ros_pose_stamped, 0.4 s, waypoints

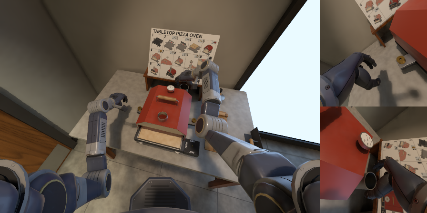R 700 -157 191, 23 -13 -97, 50 87 0, 76, tips 15 1 124, 24 92 125, 6 92 125, -10 41 66, -22 39 60. L 578 233 143, 21 -4 -98, -96 17 -21, 39, tips 15 -20 124, 24 -74 125, 6 -74 125, -10 -41 66, -21 -39 59. Base. Head 0 53. Camera 108 1 762, 59 0 -80, 0 -100 0
right_pose: {position: {x: 0.7003, y: -0.1571, z: 0.1914}, orientation: {x: 0.254, y: 0.958, z: -0.033, w: 0.126}}
right_gripper: {position: 0.0763}
right_thumb: {thumb_x: 0.0147, thumb_y: 0.0009, thumb_z: 0.1244}
right_index: {index_x: 0.0238, index_y: 0.0922, index_z: 0.1248}
right_middle: {middle_x: 0.0065, middle_y: 0.0923, middle_z: 0.1253}
right_ring: {ring_x: -0.0103, ring_y: 0.0407, ring_z: 0.0658}
right_little: {little_x: -0.0215, little_y: 0.0391, little_z: 0.0595}
left_pose: {position: {x: 0.5777, y: 0.2326, z: 0.1433}, orientation: {x: -0.639, y: 0.762, z: -0.081, w: 0.067}}
left_gripper: {position: 0.0393}
left_thumb: {thumb_x: 0.0155, thumb_y: -0.0197, thumb_z: 0.1242}
left_index: {index_x: 0.0237, index_y: -0.0742, index_z: 0.1254}
left_middle: {middle_x: 0.0064, middle_y: -0.0740, middle_z: 0.1252}
left_ring: {ring_x: -0.0098, ring_y: -0.0406, ring_z: 0.0663}
left_little: {little_x: -0.0210, little_y: -0.0386, little_z: 0.0594}
base: {forward: 0.0000, left: 0.0000, turn_left: 0.000}
head: {pan: 0.001, tilt: 0.932}

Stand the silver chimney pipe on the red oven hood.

right_pose: {position: {x: 0.7055, y: -0.1584, z: 0.1583}, orientation: {x: 0.254, y: 0.958, z: -0.033, w: 0.126}}
right_gripper: {position: 0.0768}
right_thumb: {thumb_x: 0.0149, thumb_y: 0.0007, thumb_z: 0.1243}
right_index: {index_x: 0.0238, index_y: 0.0923, index_z: 0.1248}
right_middle: {middle_x: 0.0063, middle_y: 0.0928, middle_z: 0.1252}
right_ring: {ring_x: -0.0103, ring_y: 0.0409, ring_z: 0.0650}
right_little: {little_x: -0.0209, little_y: 0.0395, little_z: 0.0590}
left_pose: {position: {x: 0.5780, y: 0.2327, z: 0.1430}, orientation: {x: -0.639, y: 0.762, z: -0.081, w: 0.067}}
left_gripper: {position: 0.0392}
left_thumb: {thumb_x: 0.0159, thumb_y: -0.0200, thumb_z: 0.1242}
left_middle: {middle_x: 0.0063, middle_y: -0.0734, middle_z: 0.1252}
left_ring: {ring_x: -0.0098, ring_y: -0.0406, ring_z: 0.0658}
left_little: {little_x: -0.0207, little_y: -0.0385, little_z: 0.0594}
head: {pan: 0.003, tilt: 0.931}
